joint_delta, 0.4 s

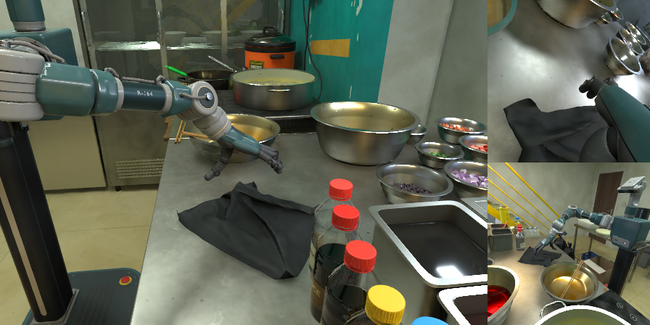R joints 110 68 -122 109 69 -43 40, 555 -261 873, 0 0 -100, 98 21 0, 96, tips 15 -36 107, 21 129 107, 4 130 108, -12 129 106, -32 123 86. Torso joints 613. Camera 474 -988 1253, 10 90 -43, 99 -12 0

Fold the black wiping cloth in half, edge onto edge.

R495492498509460486526500t500505504i500494505m500495505r500495505l503496505
